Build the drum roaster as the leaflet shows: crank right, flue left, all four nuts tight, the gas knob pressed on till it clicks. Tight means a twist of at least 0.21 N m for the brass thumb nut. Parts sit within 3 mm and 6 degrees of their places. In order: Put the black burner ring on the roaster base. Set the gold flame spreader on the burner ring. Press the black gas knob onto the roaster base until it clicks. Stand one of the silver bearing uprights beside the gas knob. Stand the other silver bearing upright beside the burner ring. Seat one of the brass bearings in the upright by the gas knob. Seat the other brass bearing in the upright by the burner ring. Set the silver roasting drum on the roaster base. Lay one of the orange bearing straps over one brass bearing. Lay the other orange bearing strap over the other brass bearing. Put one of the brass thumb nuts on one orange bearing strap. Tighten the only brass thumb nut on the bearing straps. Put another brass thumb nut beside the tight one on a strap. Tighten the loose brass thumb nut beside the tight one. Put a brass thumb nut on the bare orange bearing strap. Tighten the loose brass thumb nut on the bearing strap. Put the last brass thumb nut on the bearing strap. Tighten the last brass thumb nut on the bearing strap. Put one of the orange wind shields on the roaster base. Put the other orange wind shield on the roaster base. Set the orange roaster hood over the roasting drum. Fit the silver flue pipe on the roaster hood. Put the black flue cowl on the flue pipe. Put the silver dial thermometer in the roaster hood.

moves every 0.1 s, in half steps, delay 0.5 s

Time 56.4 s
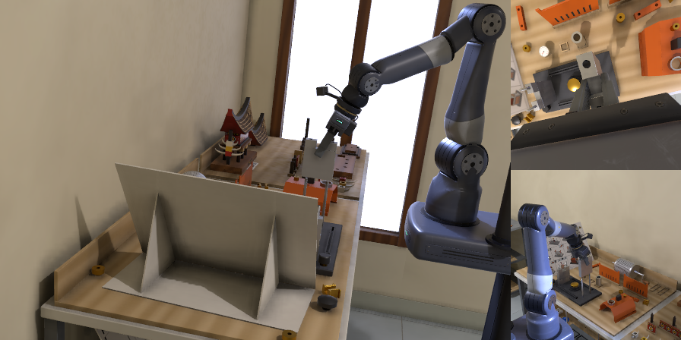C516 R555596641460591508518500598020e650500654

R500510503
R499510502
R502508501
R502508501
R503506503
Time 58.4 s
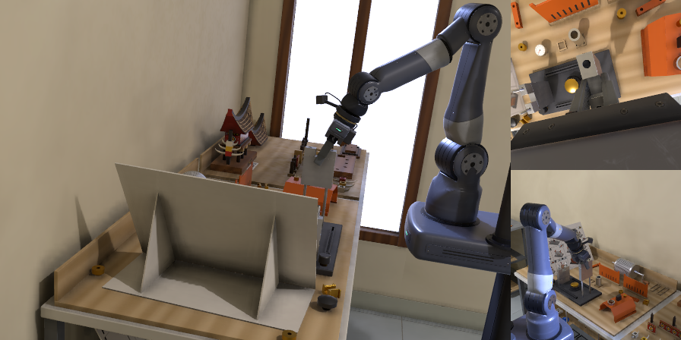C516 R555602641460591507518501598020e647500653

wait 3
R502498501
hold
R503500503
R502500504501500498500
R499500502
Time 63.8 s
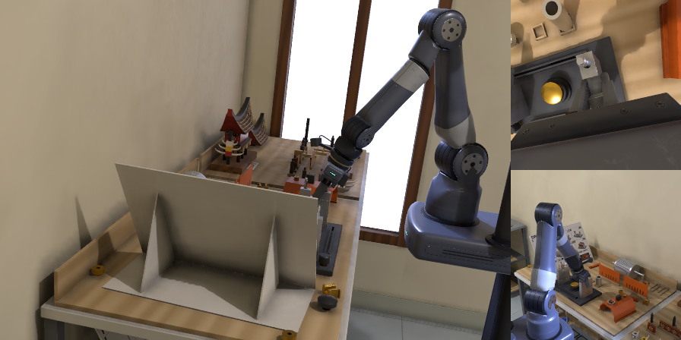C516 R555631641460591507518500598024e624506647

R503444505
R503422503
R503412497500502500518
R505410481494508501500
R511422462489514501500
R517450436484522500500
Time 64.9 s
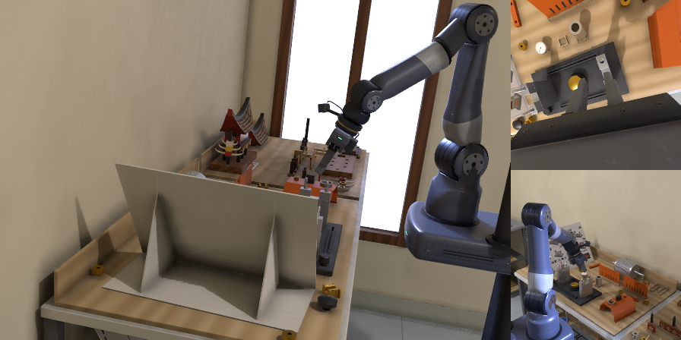C516 R557604633460592505529507596034e646501652

R524526393480524499500
R524524395478526498500
R524526395480526496500
R524528395480524496500
R524526395480524496500
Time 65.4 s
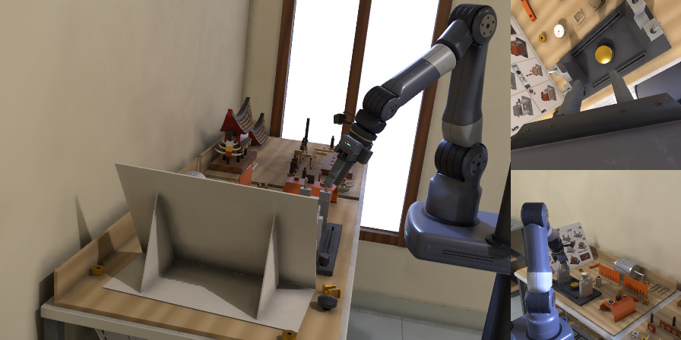C516 R563608604461592498551524582046e641502645

R523526397480526496500
R514538405480528496500
R505552413478528495500
R491570430480522496500
R478582448484516497500
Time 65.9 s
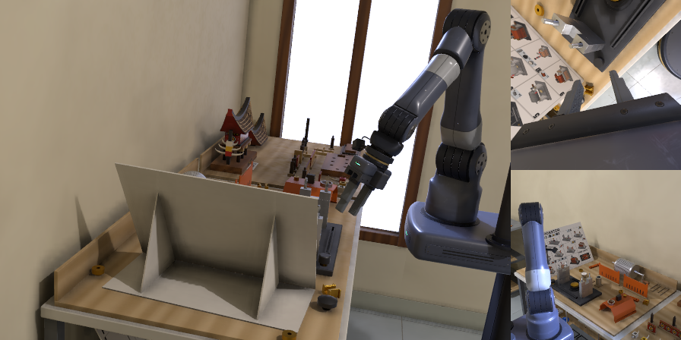C516 R570615575462592491570535562046e634506630

R474574468491510498500
R477558484
R488532495
R496510502
hold
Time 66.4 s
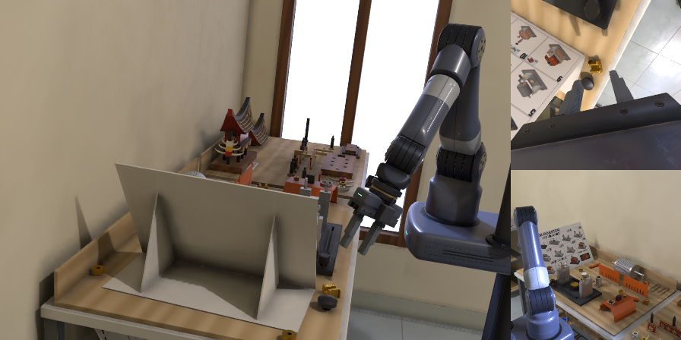C516 R570631553463591484583540538046e625516612

hold
R494518498
R487536494
R484540494
R487534494
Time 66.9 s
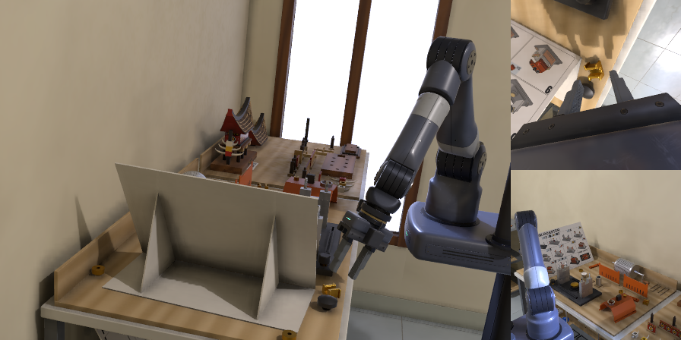C516 R566639551463591484584541536046e621521607

R493520496
hold
hold
R502498501500500500471
hold
hold
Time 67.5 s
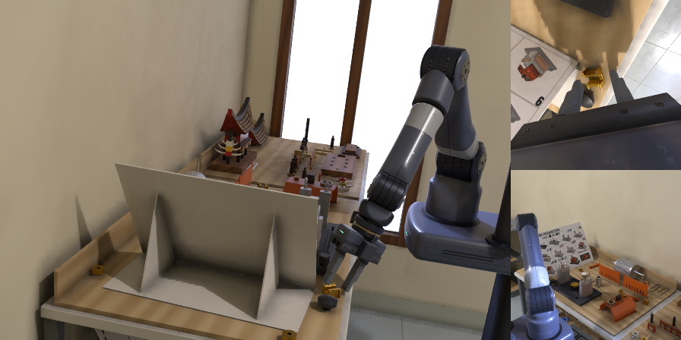C516 R563648549463591484584541536046e616528602

hold
hold
hold
hold
hold
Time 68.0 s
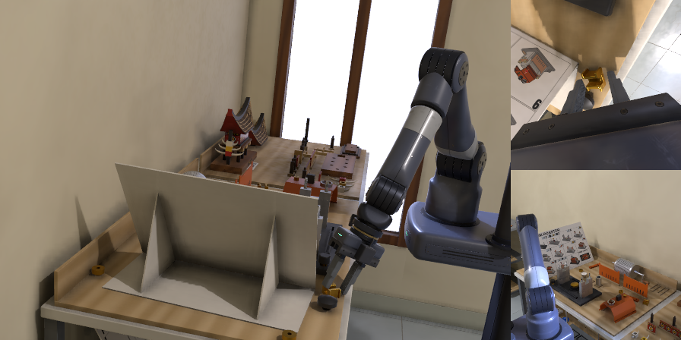C516 R563647549463591484584541536030e616528602

R500498500500500500500
hold
R500500503
hold
R502498501
hold
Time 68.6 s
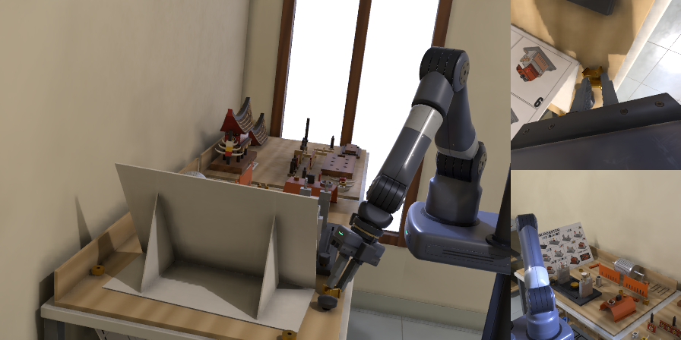C516 R563647549462591484584541536017e617527602

hold
hold
hold
R500498503500500500529
hold
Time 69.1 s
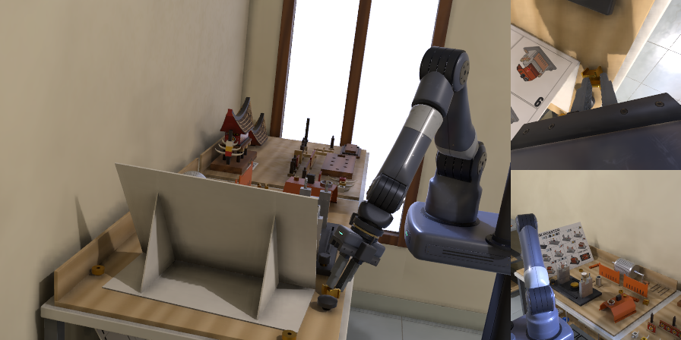C516 R563647549462591484584541536017e617527602

hold
hold
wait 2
R503494503
R509484505
R514472509
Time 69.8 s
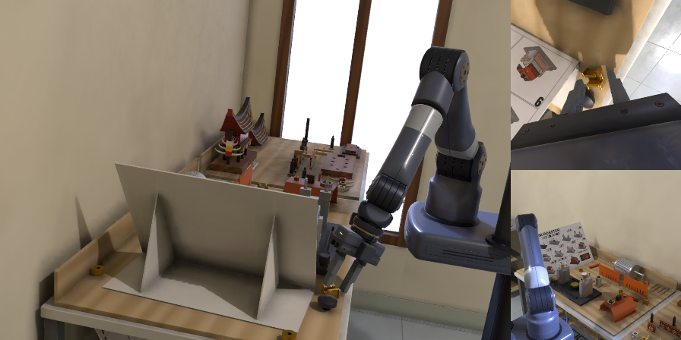C516 R563647549462591484584541536046e617527602

R515466510
R512472507
R507486504
hold
hold
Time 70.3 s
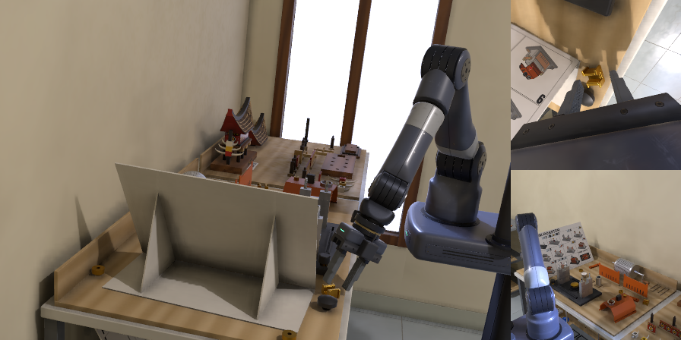C516 R564643550462591484584541536046e619525604

R499498502
R494506498
R487522494500502500500
R482532493
R483532496
R488524498
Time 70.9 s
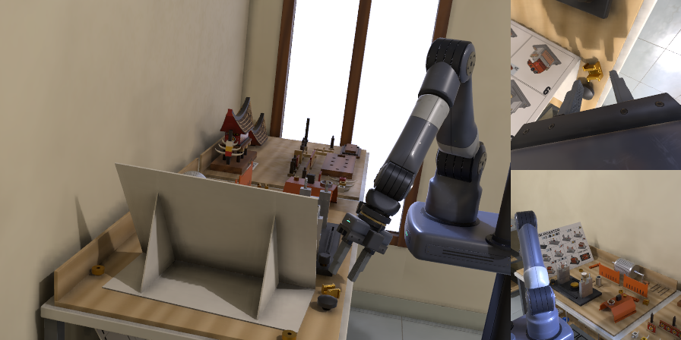C516 R566640550462591484584541536046e621522606

hold
R499500502
hold
R502498501500500500471
hold
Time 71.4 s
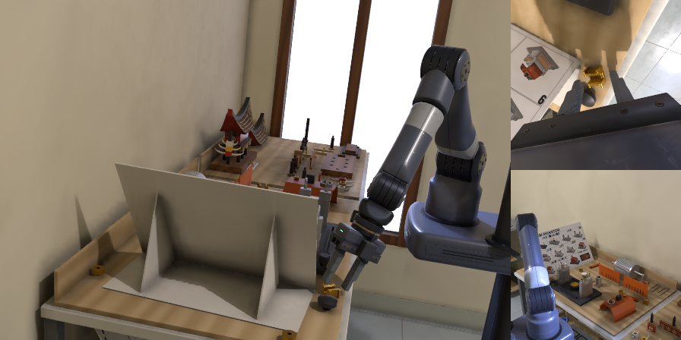C516 R562647549462591484584541535046e616528602

hold
hold
hold
hold
hold
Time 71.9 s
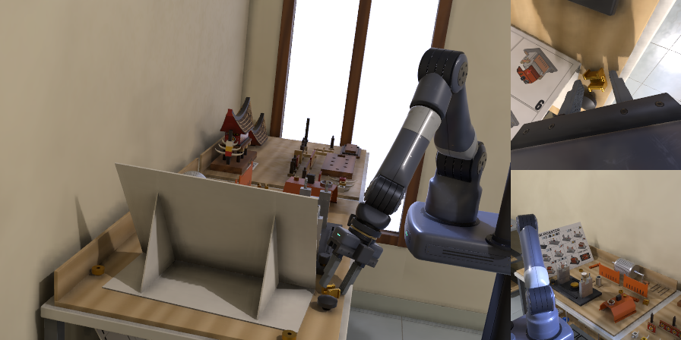C516 R562647549462591484584541535035e616528602

hold
R502498501
hold
R499500502
hold
R500500503500500500529
hold
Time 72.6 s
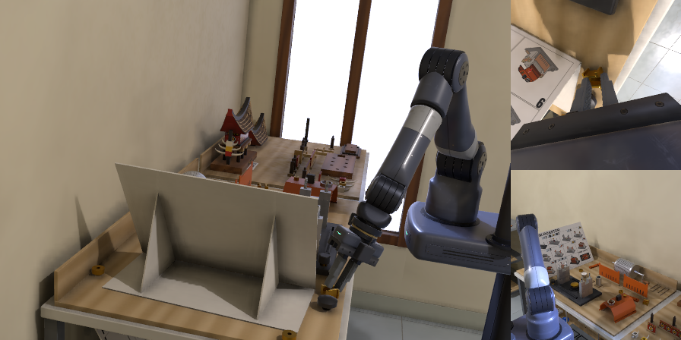C516 R562647549462591484584541535017e616528602

hold
R500498500
hold
hold
R503494503
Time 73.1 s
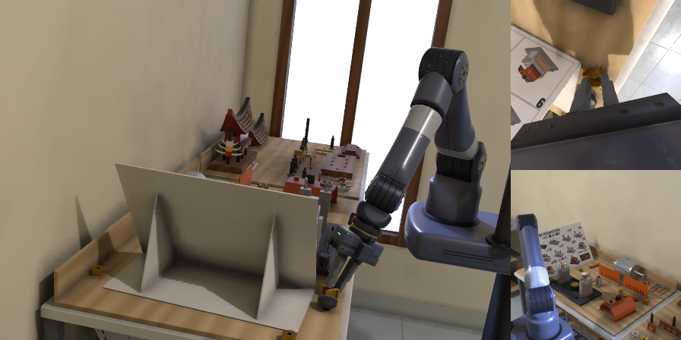C516 R562647549462591484584541536028e616528602

R510480503
R516468506
R518464507
R513468506
R506482505
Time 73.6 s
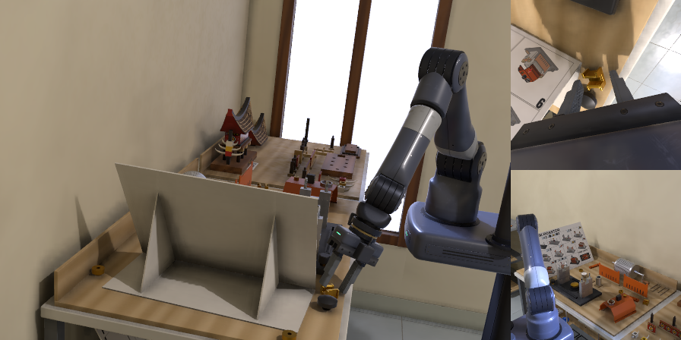C516 R562646549462591484584541536046e616527602

hold
hold
R493516499
R485534496
R484540494
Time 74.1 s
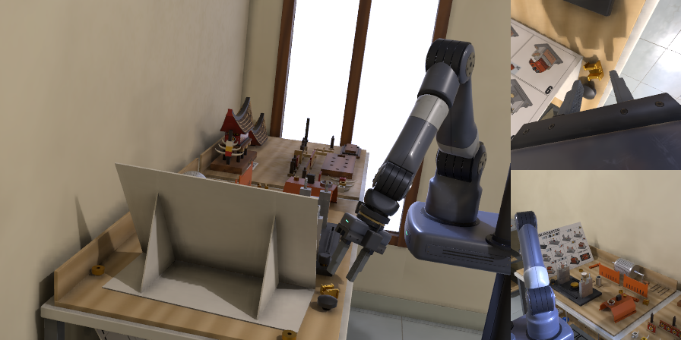C516 R565639550462591484584541536046e621522606

R488534495
R493518499
R497506500
hold
R502498501500500500471
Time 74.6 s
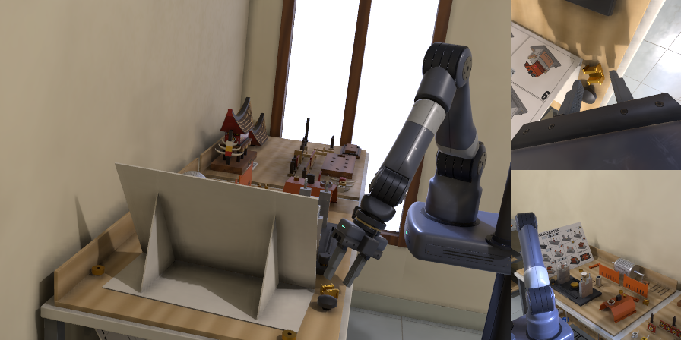C516 R563645549462591485584541536046e617526603

hold
hold
hold
hold
hold
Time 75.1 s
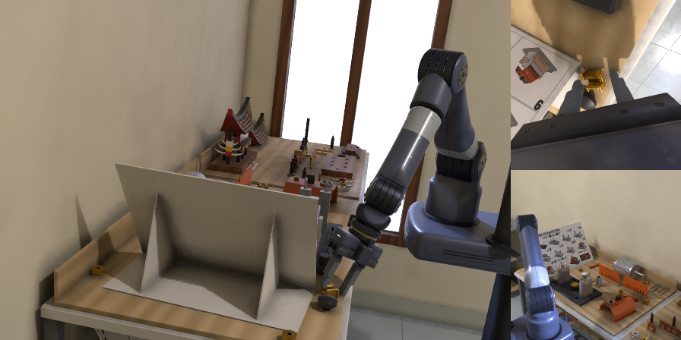C516 R562648548462591484584541536045e616528602

hold
hold
R502498501500500500500
hold
R499500502
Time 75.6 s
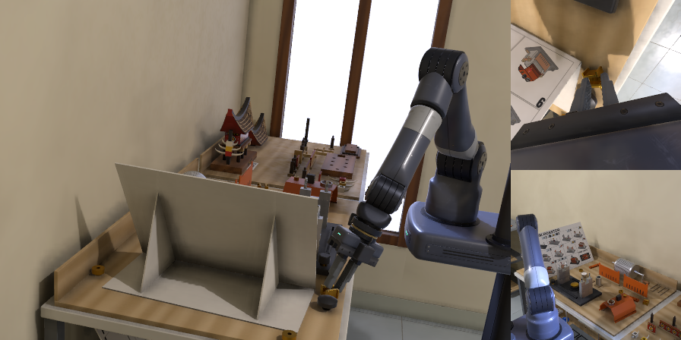C516 R562647548462591484584541535019e616528602

hold
R500500503500500500529
hold
hold
R500498500
hold
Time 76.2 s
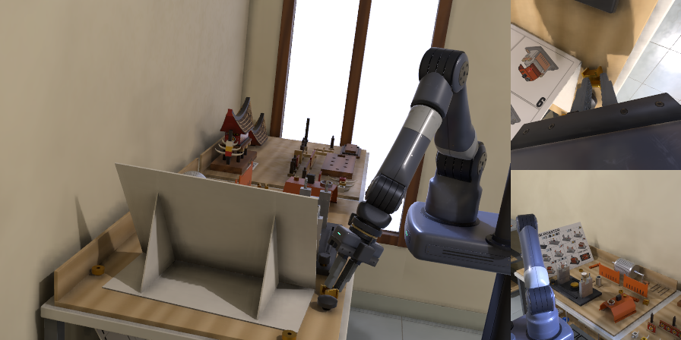C516 R562647548462591484584541535017e616528602

hold
R503494503
R509482508
R514472509
R515466507
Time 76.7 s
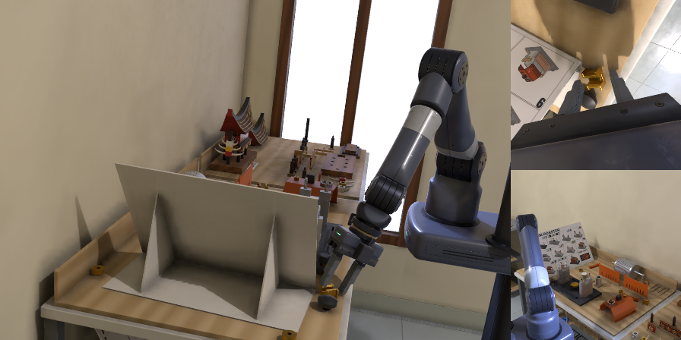C516 R562647548462591484584541535046e616528602

R512470505
R507484504
hold
hold
R493514499
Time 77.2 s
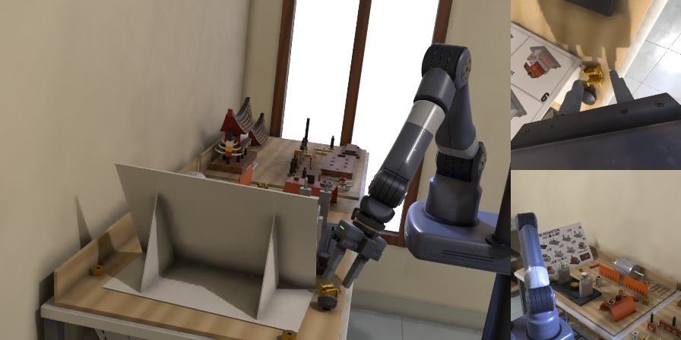C516 R564642549462591484584541536046e619524605

R485528496
R484534494
R485530496
R493518499500500500500
hold
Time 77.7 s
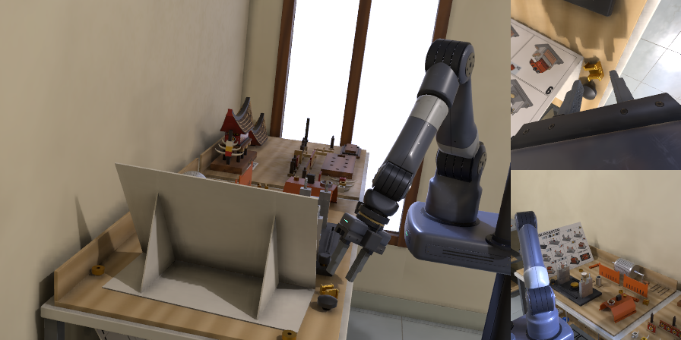C516 R564641549462591484584541536046e619524605

hold
R502498501500500500471
hold
hold
hold
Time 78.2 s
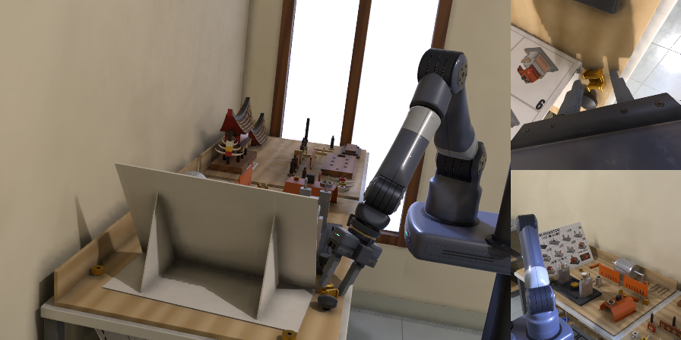C516 R561647548462591485584541535046e616528602

hold
hold
hold
hold
R502498501500500500500
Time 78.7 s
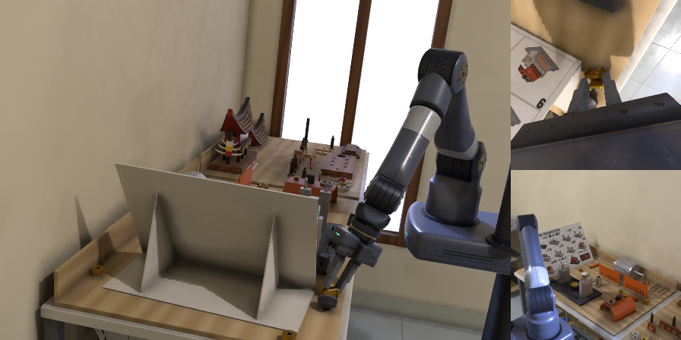C516 R561647548462591484584541535019e616528602

hold
hold
R499500502
R499500502500500500529
hold
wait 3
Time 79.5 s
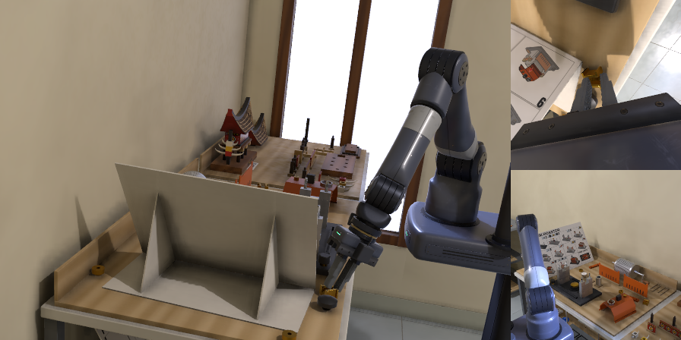C516 R561647548462591484584541535017e616528602

R502498501
R503492503
R509480505
R515468507
R515464507
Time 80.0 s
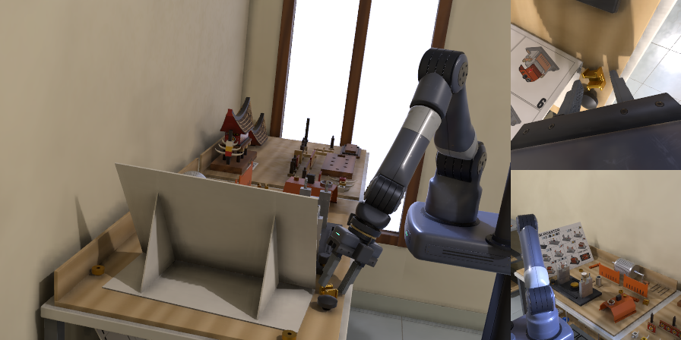C516 R561647548462591485584541535046e616528602

R512470507
R506484505
hold
hold
R494516498
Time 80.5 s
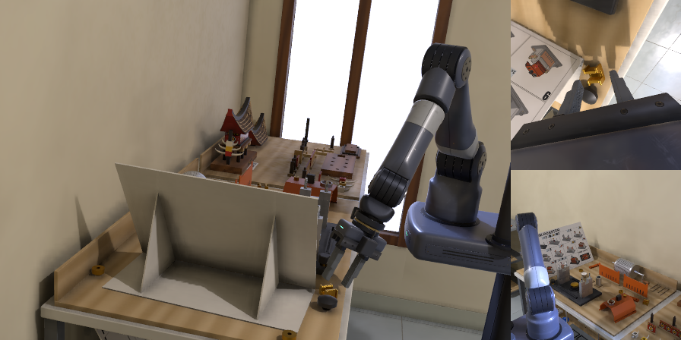C516 R564641549462591484584541535046e619524605

R489532494
R486538491
R488532493
R494518498
hold
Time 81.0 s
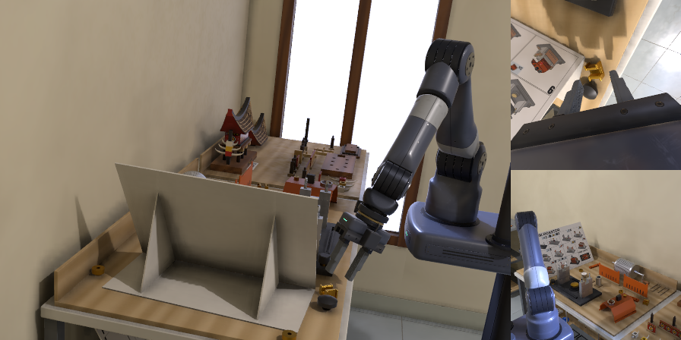C516 R564640549462591485584541535046e619524605

hold
R502500501500500500471
hold
hold
R500498503
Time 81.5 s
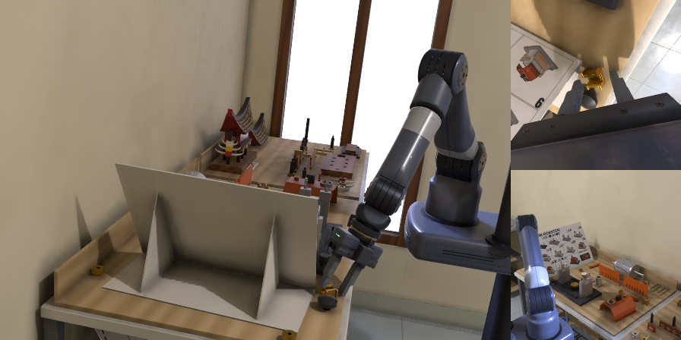C516 R561647548462591485584541535046e616528601

hold
hold
hold
hold
R502498501500500500500
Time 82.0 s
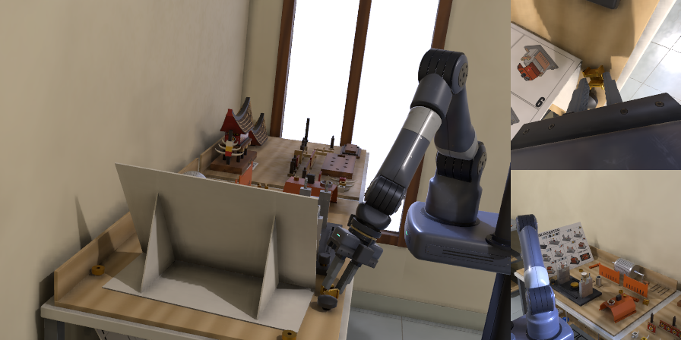C516 R561647548462591484584541535020e616528602

hold
R499500502
R499500502
R502498501
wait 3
R502498501500500500529
hold
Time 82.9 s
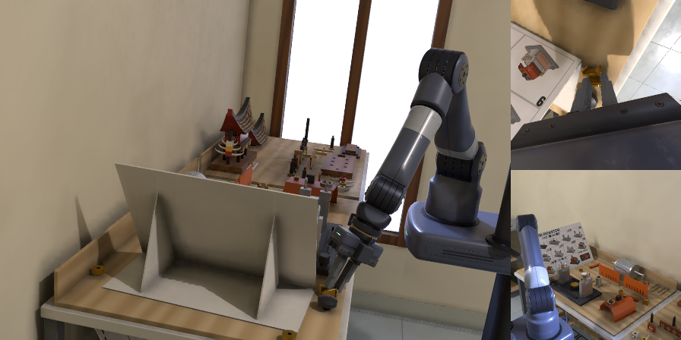C516 R562647548462591484584541535017e616528602

hold
hold
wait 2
R500496503
R505484507
R512470510
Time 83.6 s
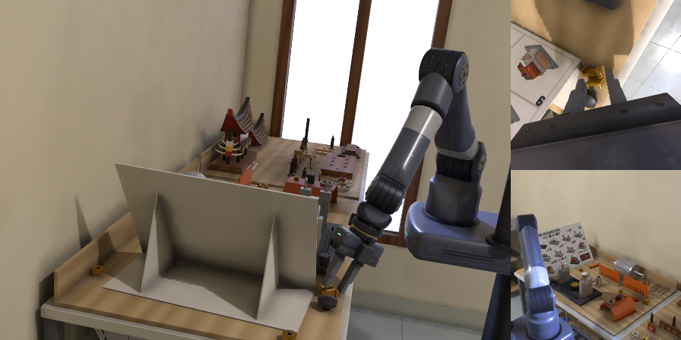C516 R562647548462591485584541535043e616528602

R515464510
R514468509
R507482504
hold
hold
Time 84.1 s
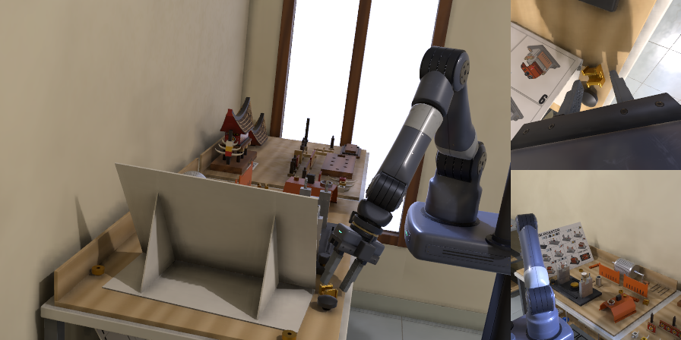C516 R563643548462591484584541535046e618525604

hold
R506486502506492499500
R512474502513482500500
R510476500523466504500
R504484498533454504500
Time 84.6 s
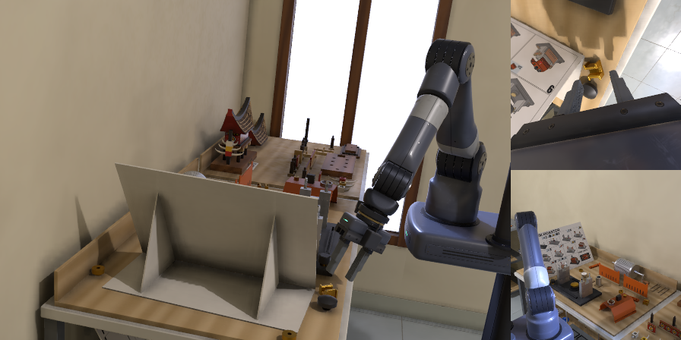C516 R565639549462591485584541535046e620523606

R504490495537448502500
R504492493537446502500
R502494491537444499500
R500496490537444497500
R499496489538446495500
R499496489538446495500
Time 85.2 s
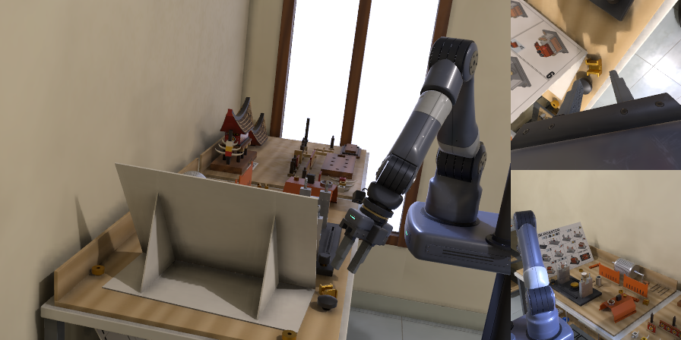C516 R566635549464593493569532565046e622522605

R499496486535444493500
R499496486535446490500
R500496487536446488500
R500496487536446488500
R499496486536446485500
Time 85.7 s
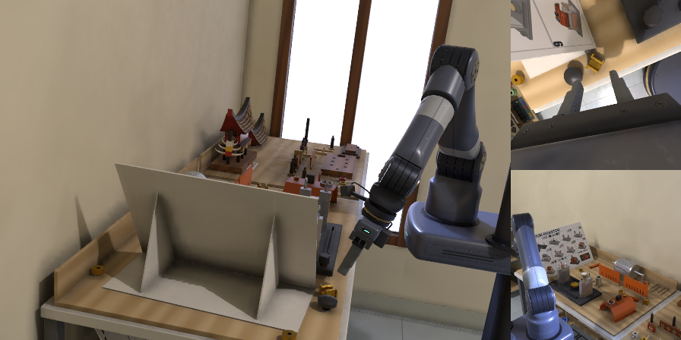C516 R566634546466594508525501597046e621528599

R499496486535446483500
R499496489534446481500
R499496492534448481500
R499496492534448478500
R499498492533448476500
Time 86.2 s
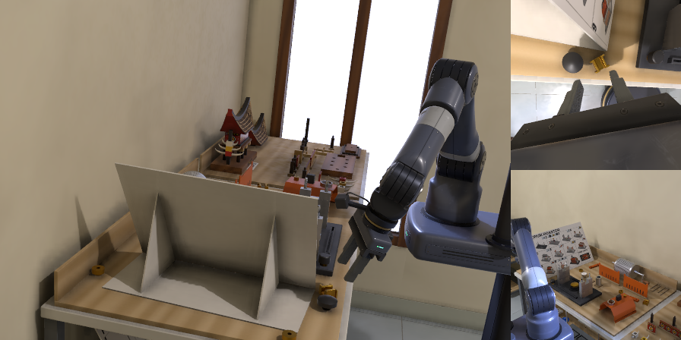C516 R566633542468592522472468591046e620536592

R498500493533448476500
R498500496533450473500
R498502499533450470500
R499502502533450470500
R499504504533452470500
